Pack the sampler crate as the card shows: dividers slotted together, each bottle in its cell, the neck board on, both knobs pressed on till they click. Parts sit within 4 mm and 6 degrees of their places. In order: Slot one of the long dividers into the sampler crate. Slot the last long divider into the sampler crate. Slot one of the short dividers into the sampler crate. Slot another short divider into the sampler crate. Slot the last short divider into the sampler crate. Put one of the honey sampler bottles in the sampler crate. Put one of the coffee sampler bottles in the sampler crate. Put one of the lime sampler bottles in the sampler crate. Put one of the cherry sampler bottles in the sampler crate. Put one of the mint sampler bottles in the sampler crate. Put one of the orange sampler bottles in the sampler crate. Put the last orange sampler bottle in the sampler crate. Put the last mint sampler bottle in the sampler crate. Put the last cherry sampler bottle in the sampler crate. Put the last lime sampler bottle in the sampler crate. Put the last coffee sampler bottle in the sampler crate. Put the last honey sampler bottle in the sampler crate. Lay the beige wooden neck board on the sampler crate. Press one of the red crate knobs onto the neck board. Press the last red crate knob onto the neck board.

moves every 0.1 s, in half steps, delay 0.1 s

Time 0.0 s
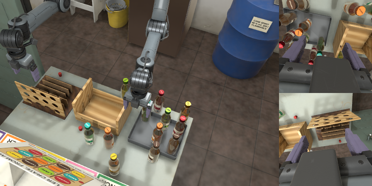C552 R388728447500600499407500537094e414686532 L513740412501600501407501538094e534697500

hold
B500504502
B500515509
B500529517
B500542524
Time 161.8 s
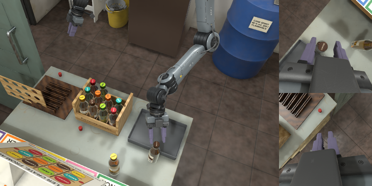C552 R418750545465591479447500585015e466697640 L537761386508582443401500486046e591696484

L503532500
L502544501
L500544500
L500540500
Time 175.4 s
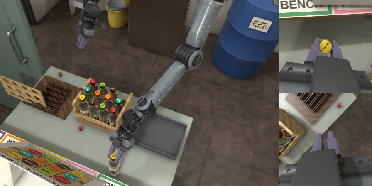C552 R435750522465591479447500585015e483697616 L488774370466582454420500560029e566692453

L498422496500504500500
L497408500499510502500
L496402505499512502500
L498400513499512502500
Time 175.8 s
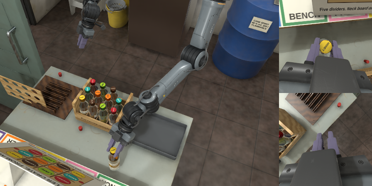C552 R435750522465591479447500585015e483697616 L488757371464582456423500564029e573694454

L500400524499514502500
L502406538499516502500
L502416556499516502500
L503428571499516502500e511518540
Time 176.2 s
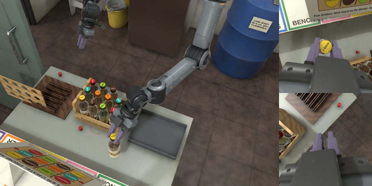C552 R435750522465591479447500585015e483697616 L489737378459582460431500572029e577697458

L504444584499516502500e508520550
L504458590499516502500e503522561
L504472597500514500500e505522568
L506482601500514500500e514520569
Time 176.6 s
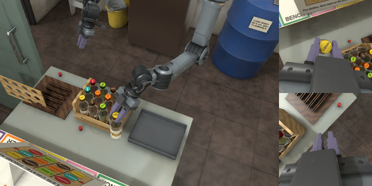C552 R435750522465591479447500585015e483697616 L490725397454582465439500580029e579701469

L507492603499514502500e524516569
L507498603499512502500
L507498603500512500500
L508498602500512500500
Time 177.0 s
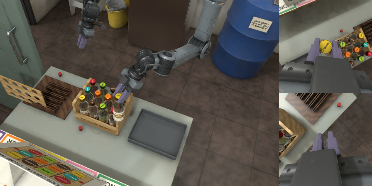C552 R435750522465591479447500585015e483697616 L492724419451582469447501585029e584705483

L507500603502512501500
L507500603502512501500
L506498601500512500500
L507498596500512500500
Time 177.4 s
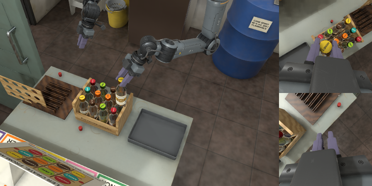C552 R435750522465591479447500585015e483697616 L494724445449582474456500590029e600705490

L506500583499510502500
L503498564499508502500
L503498534500504500500
hold
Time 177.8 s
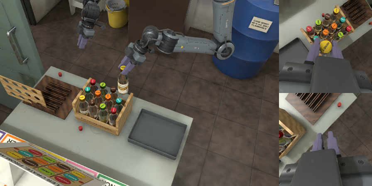C552 R435750522465591478447500585015e483697616 L495724458447582477461501592029e610702481

hold
hold
L500498500
hold
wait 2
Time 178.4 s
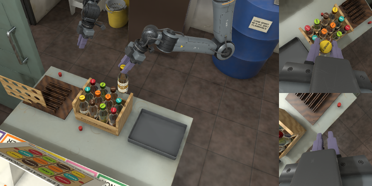C552 R435750522465591479447500585015e483697616 L495724459447582477461500592029e610701480

hold
L502528501
L502562501
L505586496
L503594500
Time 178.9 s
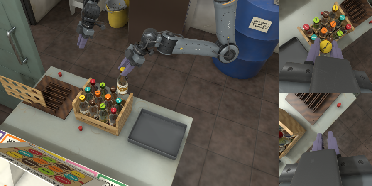C552 R435750522465591478447500585015e483697616 L495733459447581477461500592029e614696466

L504588501
L507572500
L506558499
L504552498
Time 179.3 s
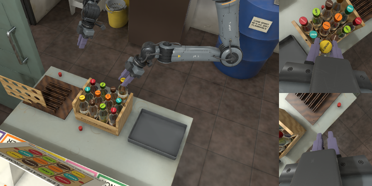C552 R435750522465591479447500585015e483697616 L495749459447581477461500592029e615695464

L501552498
L502554501
L500556503
L500556503
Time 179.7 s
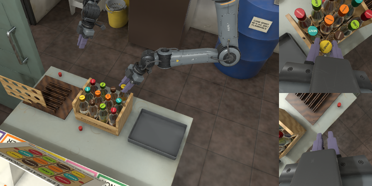C552 R435750522465591479447500585015e483697616 L495762459447581477461500592029e613697465

L500546500
L500532500
L500514500
hold
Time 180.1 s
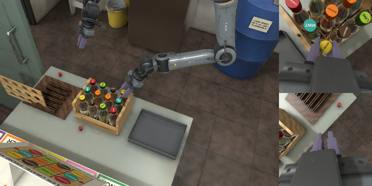C552 R435750522465591479448500585015e483697616 L495773459447582477461500592029e610698467

L503500500
hold
L500502500500500500514
L500502500498500499510
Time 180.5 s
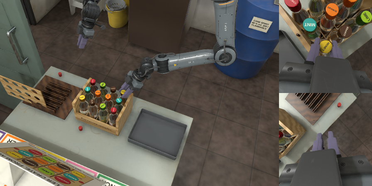C552 R435750522465591479447500585015e483697616 L495773459447581477461500592029e610698467

hold
hold
hold
hold
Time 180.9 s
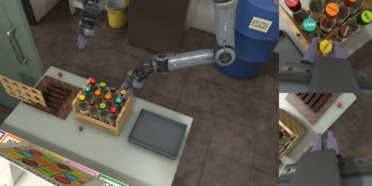C552 R435750522465591479447500585015e483697616 L495773459447582477461501592039e610698468

L500496500
L500478500
L501456498
L505442494
L512440487e524484478
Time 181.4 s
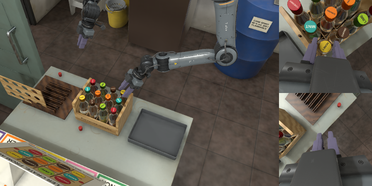C552 R435750522465591479447500585015e483697616 L495768459447582477461501592039e611698467

L526444467
L541452446
L555466434
L560476430
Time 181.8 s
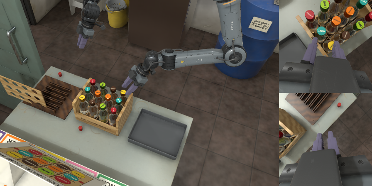C552 R435750522465591478447500585015e483697616 L501756452447581476461501592039e619693462

L559480429
L555480434
L548484443
L537488455
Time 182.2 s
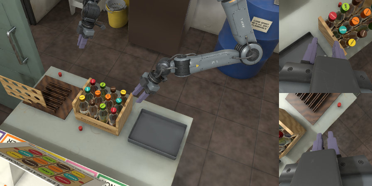C552 R435750522465591478447500585015e483697616 L514751436447581476461501592039e630683455

L519494477
L505498494
hold
hold
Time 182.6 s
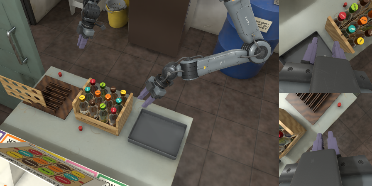C552 R435750522465591479447500585015e483697616 L519749431447582477461501592039e634678452

R501496526
R500496554
R502500576
R501500584
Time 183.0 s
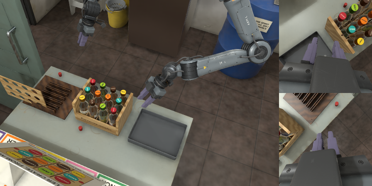C552 R435750530465591479448500585015e487694624 L519749431447582477461501592039e634678452

R503500588
R503500588
R503500588
R502500586e514440569
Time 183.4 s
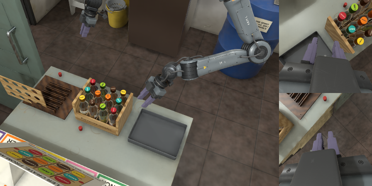C552 R436750547465591478447500585015e491687637 L519749431447582477461501592039e634678452

R501500570e512446555
R500500552
R502502528
hold
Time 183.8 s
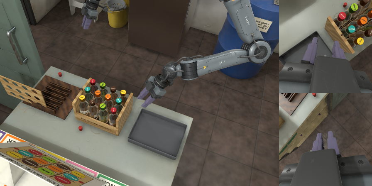C552 R436750563465591478447500585015e494675649 L519749431447582477461501592039e634678452

hold
hold
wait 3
R500502500
hold
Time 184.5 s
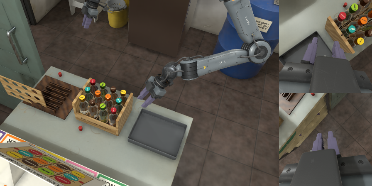C552 R436750564465591479447500585015e495674650 L519749431447582477461501592039e634678452

hold
hold
B500499504
B500498515
B501497530
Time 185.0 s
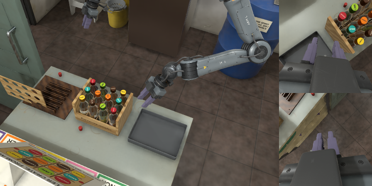C552 R436750563465591478447500585015e492674649 L520749430447582476460501592039e635678454

B501497545
R498500499 B501496557
B501495564
B501495567
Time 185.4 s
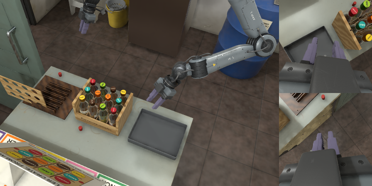C552 R433750549468591474437500577015e480675642 L534749428451582470449501586039e644678465

B501495567
B501495562
B501495554
B501496542
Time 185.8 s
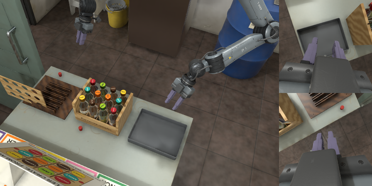C552 R433750526474591468422500563015e460675626 L556749428458582461433501574039e657678486

B501498527
B500500512
hold
hold
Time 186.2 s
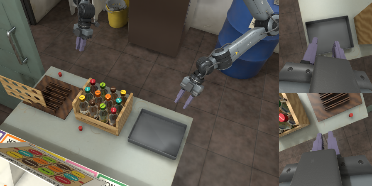C552 R435750515477591466417500556015e452675618 L566749429461581457426501567039e661678496

hold
hold
hold
R500504500 L500504500
R500514500e500514500 L500514500e500514500
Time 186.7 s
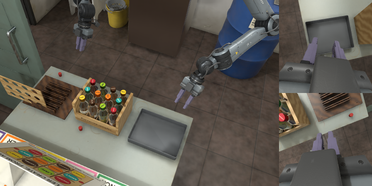C552 R435750516477591466417500556015e453675618 L566749429462582457426501567039e661679496

R500530500e500532500 L500530500e500532500
R500542500e500542500 L500542500e500542500
R500552500e502544499 L500552500e498544501
R500550500e502542499 L500550500e498544501
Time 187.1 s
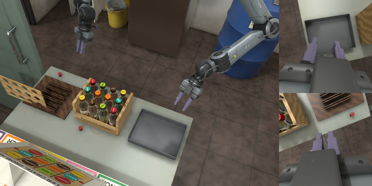C552 R435756516477591466417500556015e453680618 L566755429462582457426501567039e661684496

R500542500e500542500 L500542500e499542503
R500538500e500540500 L500538500e501540502
R500540500e500540500 L500540500e500540500
R500538500e500540500 L500538500e502540499
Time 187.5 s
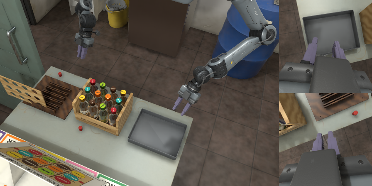C552 R435767516477591466417500556015e453690618 L566766429461581457426501567039e661694497

R500528500e498538501 L500528500e503536498
R500512500e498524501 L500514500e503520498
hold
hold
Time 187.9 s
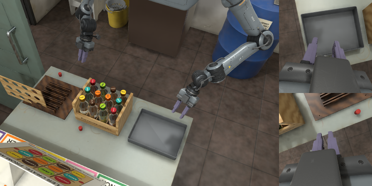C552 R435773516477591466417500556015e453697618 L566772429462582457426501567039e661701496

R500502500
hold
R497502499500502500509
R480498489500510500500
R457496474500520500500
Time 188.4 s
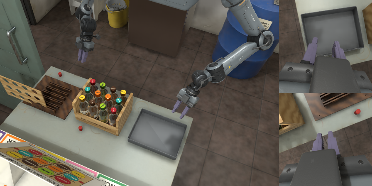C552 R435773516477591466417500556015e453697618 L566772429462582457426501567039e661701496

R439494461501530497500
R429492460501536497500
R425490457502538499500
R425492457502538499500
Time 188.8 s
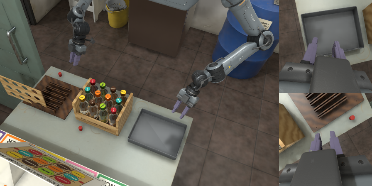C552 R420771507471592473434501575024e453710601 L566772429462582457426501567039e661701496

R423492454501538497500
R424492456501538497500
R426490455502538499500
R425488457502538499500
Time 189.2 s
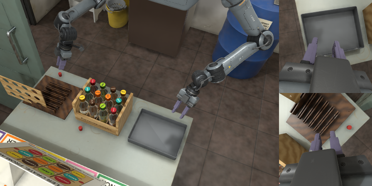C552 R403769497466592483458501591024e452719579 L566772429462582457426501567039e661701496

R427490457502538499500
R427492457502538499500
R427490457502538499500
R425490457500538500500
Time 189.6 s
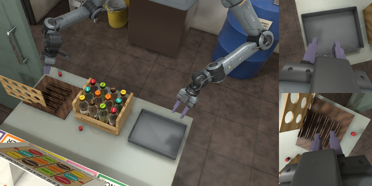C552 R387767487464593494486501599024e446717560 L566772429462581457426501567039e661701496

R425490457500538500500
R425492457502538499500e443450431
R426492455500536500500
R425490457500536500500
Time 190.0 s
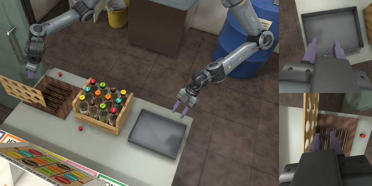C552 R373766479465594504512500599024e437710548 L566772429462581457426501567039e661701496

R436492465500532500500
R450492473500526500500
R470496487501514502500
hold
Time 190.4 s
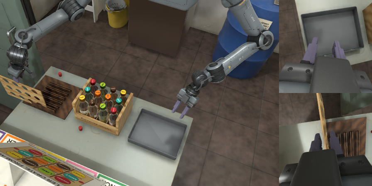C552 R359764470469594513536499593024e429697532 L566772429462581457426501567039e661701496

hold
hold
hold
hold
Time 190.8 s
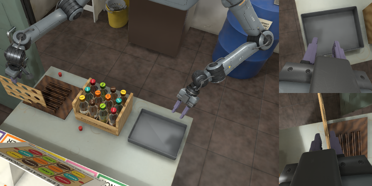C552 R358764470468594513537499593024e428695531 L566772429462582457426501567039e661701496

hold
R500496500
hold
hold
hold
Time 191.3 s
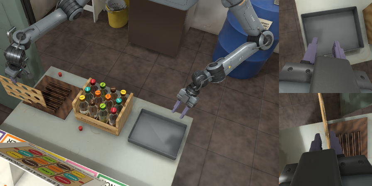C552 R358763470468594513537499593024e428695531 L566772429462582457426501567039e661701496

R498524501
R498544501
R498548501
R499540498
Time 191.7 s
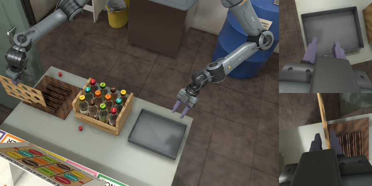C552 R358768470468594514537499593024e428695530 L566772429462582457426501567039e661701496

R500524500
hold
hold
R500498500500502500476
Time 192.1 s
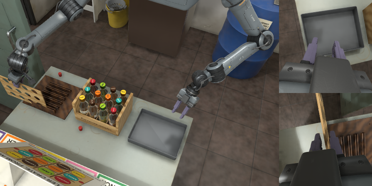C552 R357774470468594513537499593024e429694528 L566772429462582457426501567039e661701496

R500500500
hold
hold
hold
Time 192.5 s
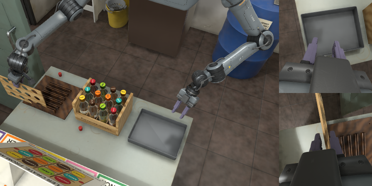C552 R357774470468594514538499593013e429694528 L566772429462582457426501567039e661701496

hold
R500494500
R500472500
R498448501497500499500
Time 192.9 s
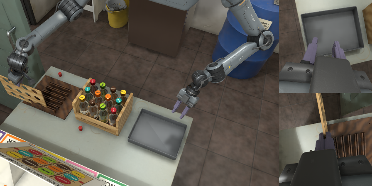C552 R358773470468594514538499593005e429694528 L566772429462582457426501567039e661701496

R502436503494500501500
R511434507490500503500e505528541
R524432514480500509500e518546556
R534428520470500512500
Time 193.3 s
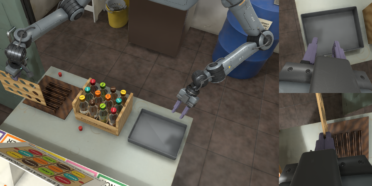C552 R359760471467594509537504593005e429699535 L566772429462582457426501567039e661701496

R548432523466500513500
R559438522466502513500
R566446520467502514500
R572454517467500514500
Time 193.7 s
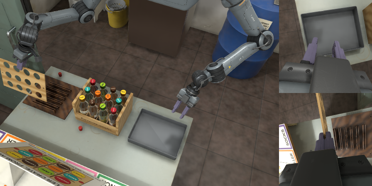C552 R370743476456588484535534587005e446717552 L566772429462582457426501567039e661701496

R579462513467500514500
R584470510465500515500
R584482505468500513500e492480647
R580490503472500511500e453444649
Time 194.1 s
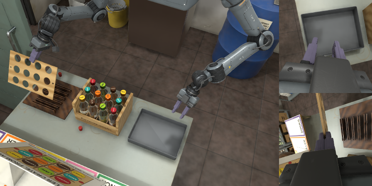C552 R386736478447577465531556577005e454721569 L566772429462582457426501567039e661701496

R572494498473498509500
R564502498477498508500
R555508496481498506500
R552508498483498507500e422422512
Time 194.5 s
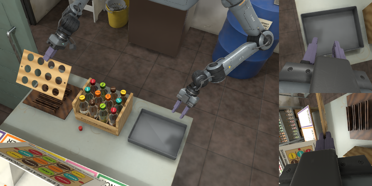C552 R403735478441564450526573563005e436701598 L566772429461582457426501568039e661701496

R551510501485500506500e442450487
R549514502483502507500e487502477
R552518498482502505500e537550481
R555520499483502507500e563566489
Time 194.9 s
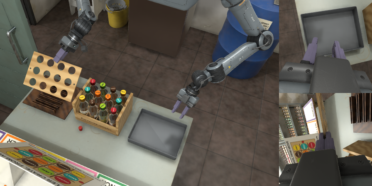C552 R413737478440556443522580555005e430696595 L566772429461581457426501567039e661701496

R565524497480502509500
R582532495474502510500
R595538492472502511500
R599540492473500513500
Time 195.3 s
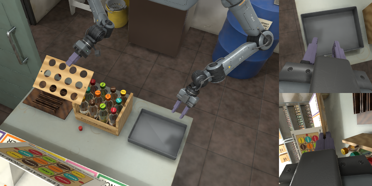C552 R429743477436542436517589541005e446711593 L566772429462582457426501567039e661701496

R600540489474500510500
R597540488474500510500e601538488
R598540486475500509500e601532484
R600538486475498509500e605524479
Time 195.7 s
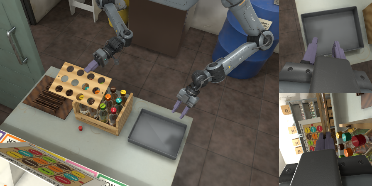C552 R453753475432520429508598520005e474723589 L566772429462582457426501567039e661701496

R592532484477498508500e602518474
R583532485480500509500e601512472
R562528488483500507500e582506474
R540524493490500503500
